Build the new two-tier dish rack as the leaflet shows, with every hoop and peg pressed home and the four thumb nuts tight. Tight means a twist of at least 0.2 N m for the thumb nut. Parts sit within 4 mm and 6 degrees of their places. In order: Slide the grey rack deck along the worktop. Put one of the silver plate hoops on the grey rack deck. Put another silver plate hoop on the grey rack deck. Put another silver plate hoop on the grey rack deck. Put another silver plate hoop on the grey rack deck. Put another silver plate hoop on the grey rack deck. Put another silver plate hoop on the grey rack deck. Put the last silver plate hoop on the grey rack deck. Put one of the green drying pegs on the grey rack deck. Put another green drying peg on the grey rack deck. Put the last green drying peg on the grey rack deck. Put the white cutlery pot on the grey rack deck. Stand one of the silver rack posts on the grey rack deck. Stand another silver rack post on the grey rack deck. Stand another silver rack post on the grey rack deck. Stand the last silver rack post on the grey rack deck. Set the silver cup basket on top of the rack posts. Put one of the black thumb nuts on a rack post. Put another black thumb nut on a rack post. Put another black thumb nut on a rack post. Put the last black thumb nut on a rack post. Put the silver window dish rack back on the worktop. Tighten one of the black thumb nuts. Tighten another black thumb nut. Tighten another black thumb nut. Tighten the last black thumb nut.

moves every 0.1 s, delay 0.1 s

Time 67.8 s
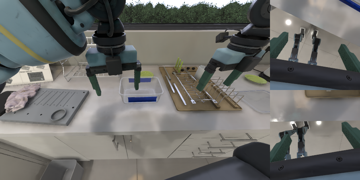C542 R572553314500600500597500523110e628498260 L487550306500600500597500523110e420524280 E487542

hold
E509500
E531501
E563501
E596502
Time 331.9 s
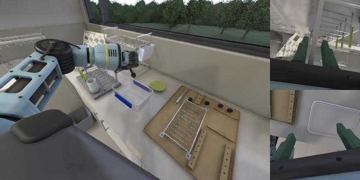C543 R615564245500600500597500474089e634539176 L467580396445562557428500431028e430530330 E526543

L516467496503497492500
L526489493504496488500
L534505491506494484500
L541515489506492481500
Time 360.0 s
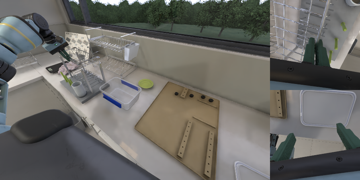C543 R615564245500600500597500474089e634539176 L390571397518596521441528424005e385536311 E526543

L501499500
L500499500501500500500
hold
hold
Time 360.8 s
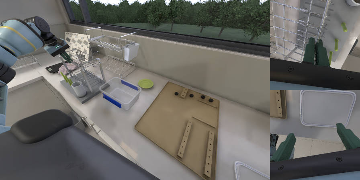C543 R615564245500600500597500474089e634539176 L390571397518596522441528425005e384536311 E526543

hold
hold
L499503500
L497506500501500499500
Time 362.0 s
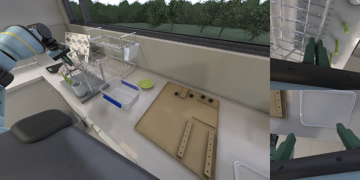C543 R615564245500600500597500474089e634539176 L389577398518595524441530425005e382539309 E526543

hold
hold
L499496500
L500488501
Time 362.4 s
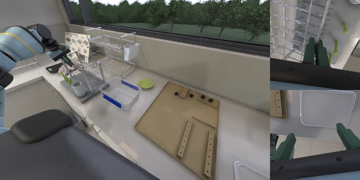C543 R615564245500600500597500474089e634539176 L389577397518596523441529425005e382539309 E526543

L501484501
L501484500
L500490499
hold
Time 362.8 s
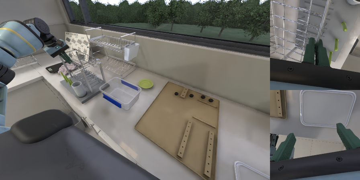C543 R615564245500600500597500474089e634539176 L389572397518596523440529425004e384537310 E526543

hold
hold
L501500500499500501500
L502502499498500501500
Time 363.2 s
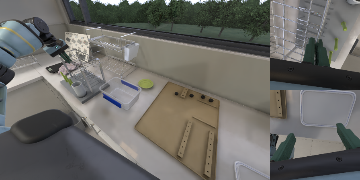C543 R615564245500600500597500474089e634539176 L389572397518596522441528425004e384537310 E526543

L502504500499501501500
L501505500
L501506500
L501506499
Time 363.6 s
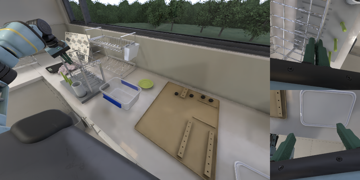C543 R615564245500600500597500474089e634539176 L390574397516597520439526425004e384537311 E526543

L500507499
L500507500
L500504500
hold
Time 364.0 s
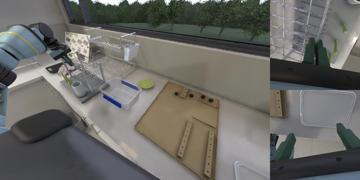C543 R615564245500600500597500474089e634539176 L390577397516596521439526425004e383539310 E526543

hold
hold
L500501500499500500518
hold
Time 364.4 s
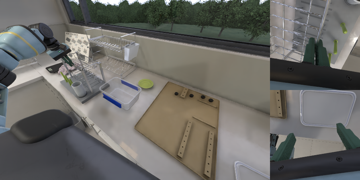C543 R615564245500600500597500474089e634539176 L390577397516596521440527425006e383539310 E526543

hold
hold
hold
hold
L498487497e499492500
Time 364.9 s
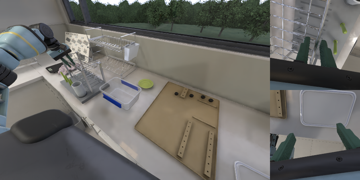C543 R615564245500600500597500474089e634539176 L390578397516597520440526425022e384539310 E526543

L497473493
L502468481
L507471468
L511478458
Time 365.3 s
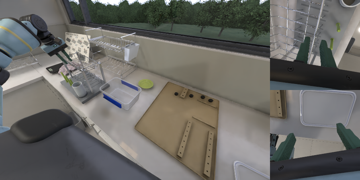C543 R615565245500600500597500474089e634539176 L390568391516597520440526425022e381537308 E526543

L514488452
L514493455
L512495462
L508497475
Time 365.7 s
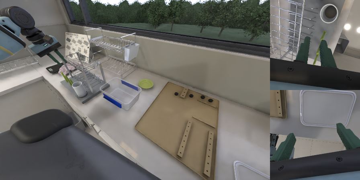C543 R615565245500600500597500474089e634539176 L396562372516596521440526425022e370541295 E526543

L504499489
hold
hold
hold
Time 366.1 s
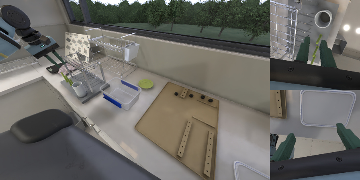C543 R615565245500600500597500474089e634539176 L397561368516597520440526425022e367543291 E526543

hold
B500500499
B500499493
B500497480
B500495465
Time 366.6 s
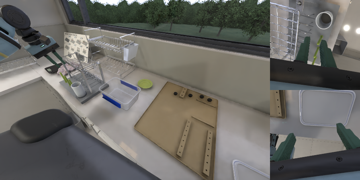C543 R615565245500600500597500474089e634539177 L397562368517597520440526425022e367543290 E526543

B500494453
B501493443
B501491435
B500491430
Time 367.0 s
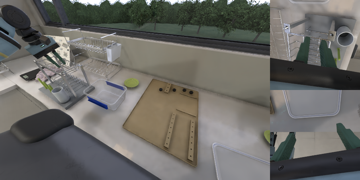C543 R615565245500600500597500474089e634539180 L397561368516597520440526425022e365543288 E526543

B500491428
B500491430
B500491434
B500492442
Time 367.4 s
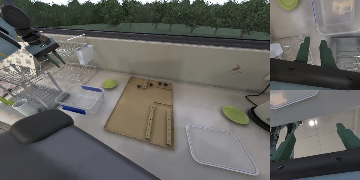C543 R615565245500600500597500474089e634539176 L397561368516597520440526425022e367543291 E526543

B501494452
B501495463
B500497477
B500499490
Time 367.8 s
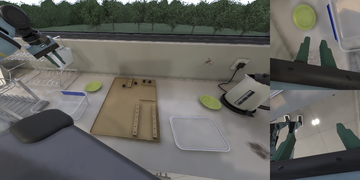C543 R615565245500600500597500474089e634539178 L397561368516597520440526425022e366543290 E526543

B501499492
B501498481
B502496465
B504495452
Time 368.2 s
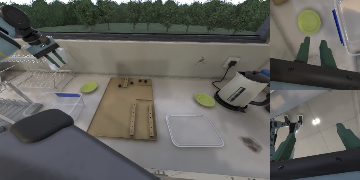C543 R615565245500600500597500474089e634539178 L397562368517597520440526425022e366543289 E527543

B505493442
B505492435
B505492430
B505492428
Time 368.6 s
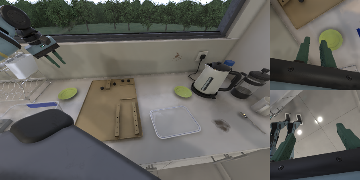C543 R615565245500600500597500474089e634539176 L397561368516597520440526425022e367543291 E526543

B504492430
B504492435
B504493443
B504495453
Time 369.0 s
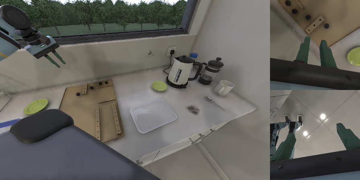C543 R615565245500600500597500474089e634539179 L397561368516597520440526425022e365543288 E526543

B503497464
B501498478
B500499492
hold
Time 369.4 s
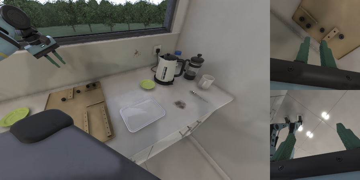C543 R615565245500600500597500474089e634539176 L397561368516597520440526425022e367542290 E526543

hold
hold
hold
hold
